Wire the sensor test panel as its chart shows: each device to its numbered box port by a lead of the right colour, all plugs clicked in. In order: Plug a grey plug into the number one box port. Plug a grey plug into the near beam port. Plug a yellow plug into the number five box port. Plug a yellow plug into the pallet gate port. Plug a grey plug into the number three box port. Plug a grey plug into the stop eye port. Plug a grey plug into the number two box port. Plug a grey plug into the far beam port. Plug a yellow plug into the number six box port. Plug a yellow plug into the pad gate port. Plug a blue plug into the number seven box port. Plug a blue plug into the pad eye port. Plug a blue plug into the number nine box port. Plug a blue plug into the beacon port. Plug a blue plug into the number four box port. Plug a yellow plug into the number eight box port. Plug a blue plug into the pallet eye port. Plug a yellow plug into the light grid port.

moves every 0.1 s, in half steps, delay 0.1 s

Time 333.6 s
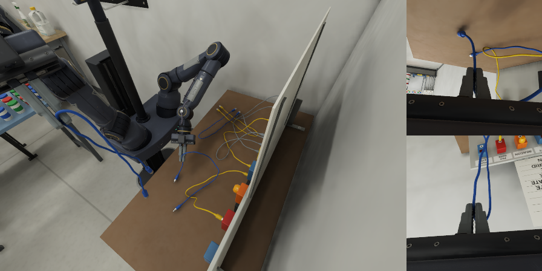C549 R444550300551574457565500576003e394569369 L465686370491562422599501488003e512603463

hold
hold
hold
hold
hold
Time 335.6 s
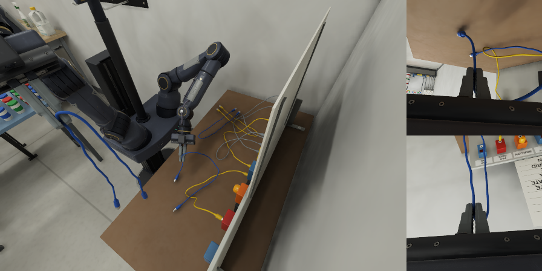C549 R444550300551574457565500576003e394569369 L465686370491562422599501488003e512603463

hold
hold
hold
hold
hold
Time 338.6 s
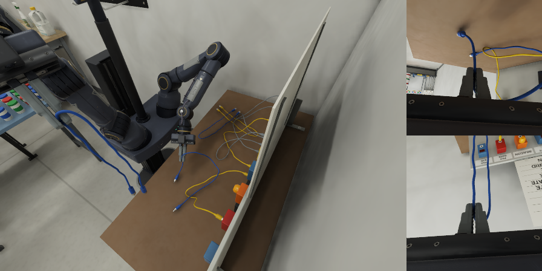C549 R444550300551574457565500576003e394569369 L465686370491562422599501488003e512603463

hold
hold
hold
L507504520503502499500e509504521
L516508539504506500500e517508544
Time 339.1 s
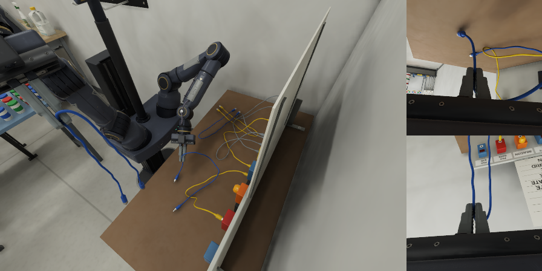C549 R444550300551574457565500576003e394569369 L466687372490563423599500487003e512604464

L525512556507508499500e520508562
L530518569510508498500e515504573
L533520572509510499500e507498577
L532520569507510499500e499490571
L531522567508510497500e490482556
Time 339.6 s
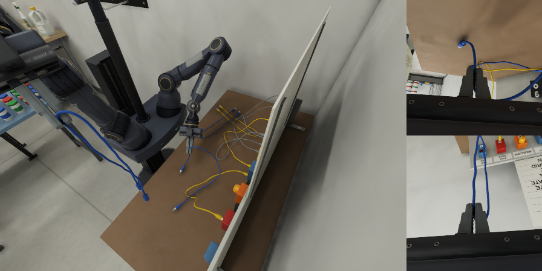C549 R444550301551574457565500576003e394569369 L475692390484569429598500479003e515604483

L529524562510508498500e488482545
L527526555509508499500
L523530549507508499500
L523530544505508498500
L519530543505506498500
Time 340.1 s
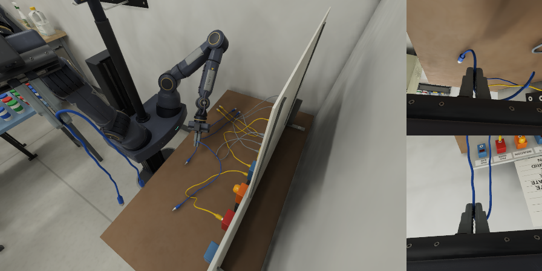C549 R444550301551574457565500576003e393568369 L481699403480573435596501472003e513601493

L520530541505506498500
L518530540505506498500
L518528536505506498500
L512522529505506498500
L506512516
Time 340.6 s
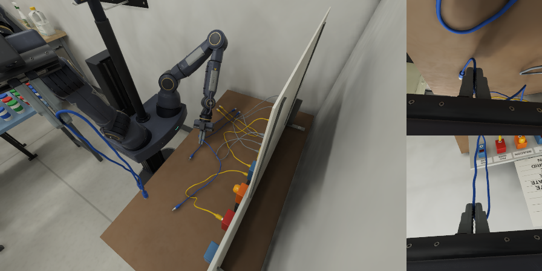C549 R444550301551574457565500576003e393568369 L486708413478577440594500466003e513601495

L502504505500500500531
L499500502500500500500
hold
hold
hold
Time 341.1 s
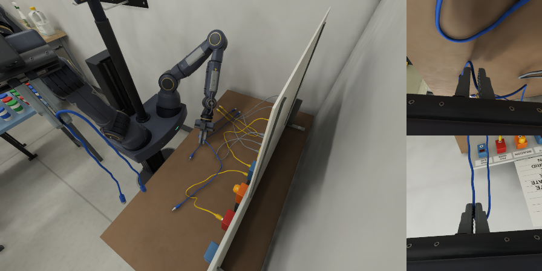C549 R444550301551574457565500576003e393568369 L487708413478577440594500466026e513602495

hold
L499496502
L502484512e480474501
L507470525
L511454537
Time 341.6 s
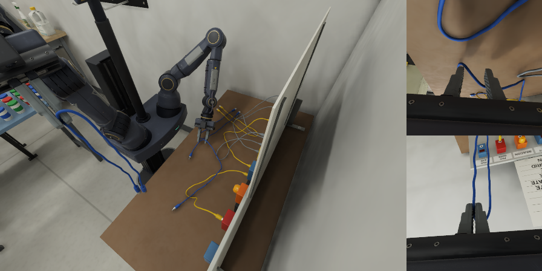C549 R444550301551574457565500576003e394569369 L488705416478577440594500466034e508596496

L512442544
L513432542
L515426537
L522422541503496499500
L533426551507492499500
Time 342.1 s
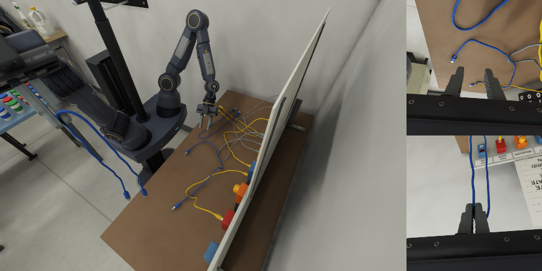C549 R444550301551574457565500576003e394569369 L493684428480578440595500468034e483576501

L549440566510490498500
L559458576512490496500
L561466582514488497500
L560468581514488497500
L546476562510490498500
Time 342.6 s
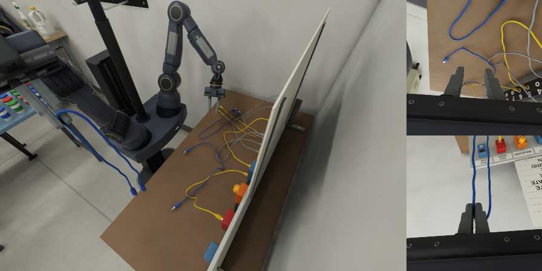C549 R444550301551574457565500576003e394569369 L508673447487584447597500477034e465570506

L529486540507494499500
L524490531505496498500
L522488531504496500500
L520488530504496500500e496496490
L522488531505496498500e494494482
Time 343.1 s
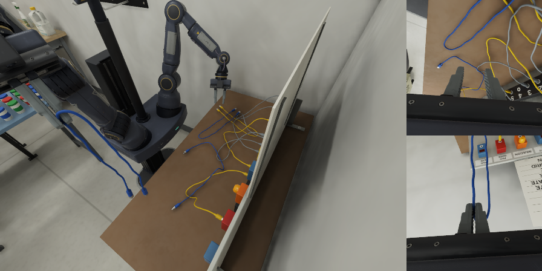C549 R444550301551574457565500576003e394569369 L515670456490587451598501482034e463569506

L525484534505494498500e494492482
L529482540507494499500e497494481
L525484539507494499500e499496482
L526486537507494499500e500496485
L535478551509492499500e506496481
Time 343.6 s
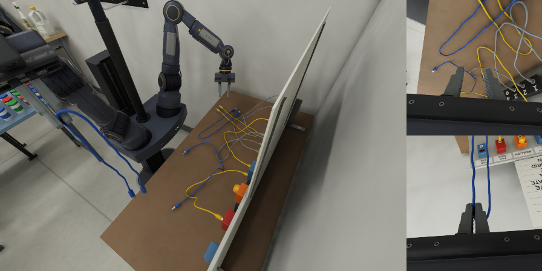C549 R444550301551574457565500576003e394569369 L523665467494590456599500488034e462568502

L548470572511490500500e511498472
L559466583512488498500e522500457
L561466584513486499500e537502437
L556468579513488499500e548506425
L551470575513490499500e557516424
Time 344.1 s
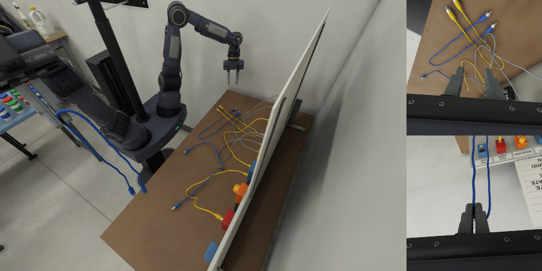C549 R444550301551574457565500576003e394569369 L539656489499594467600500499034e470568488

L541474563511490500500e554520438
L530482543506494500500e544520457
L516490524503496499500e527512477
hold
L498498504
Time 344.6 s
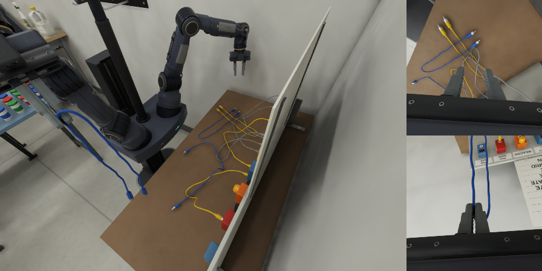C549 R444550301551574457565500576003e394569369 L545652497501596471600500504034e479572478

L497498501
hold
hold
hold
hold
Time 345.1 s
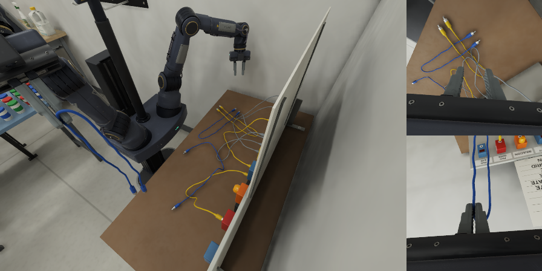C549 R444550301551574457565500576003e394569369 L545652497501596471600500504034e479572478

hold
hold
hold
hold
hold
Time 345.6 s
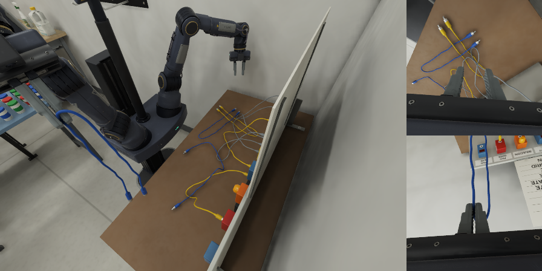C549 R444550301551574457565500576003e394569369 L545652497501596471600500504034e479572478

hold
hold
hold
hold
hold
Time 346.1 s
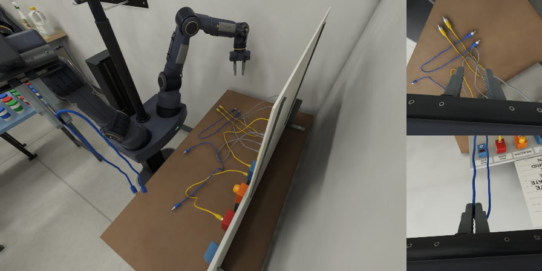C549 R444550301551574457565500576003e394569369 L545652497501596471600500504034e479572478

hold
hold
hold
hold
hold
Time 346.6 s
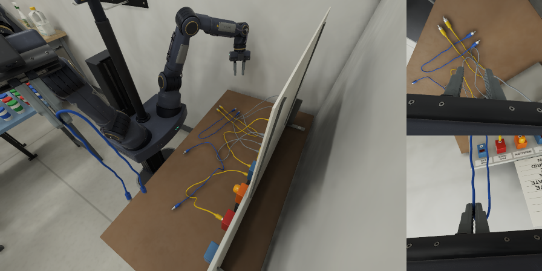C549 R444550301551574457565500576003e394569369 L545652497501596471600500504034e479572478

hold
hold
hold
hold
hold
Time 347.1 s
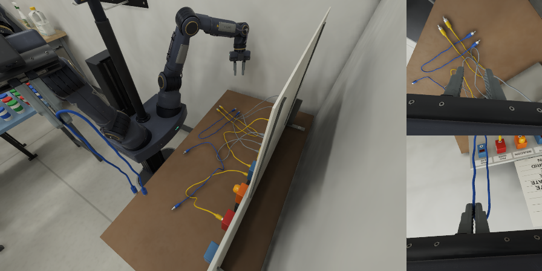C549 R444550301551574457565500576003e394569369 L545652497501596471600500504034e479572478

hold
hold
hold
hold
hold
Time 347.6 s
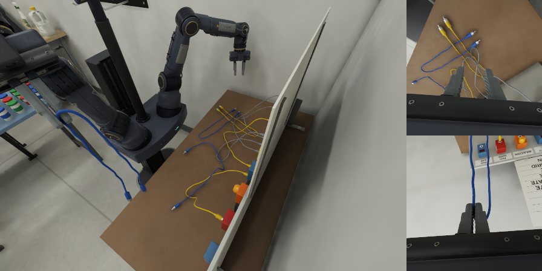C549 R444550301551574457565500576003e394569369 L545652497501596471600500504034e479572478

hold
hold
hold
hold
hold
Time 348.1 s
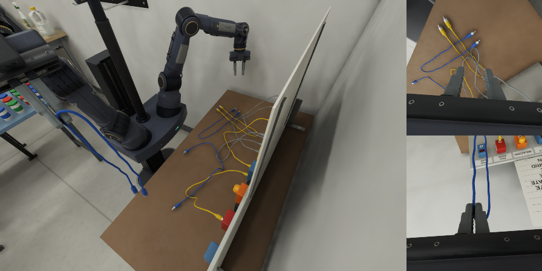C549 R444550301551574457565500576003e394569369 L545652497501596471600500504034e479572478

hold
hold
hold
hold
hold
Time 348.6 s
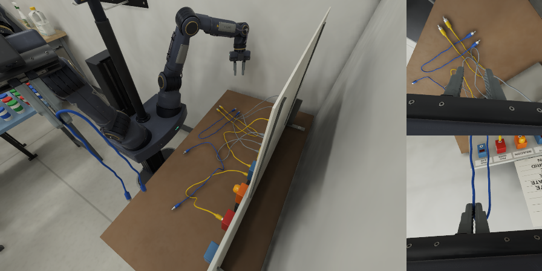C549 R444550301551574457565500576003e394569369 L545652497501596471600500504034e479572478

hold
hold
hold
hold
hold
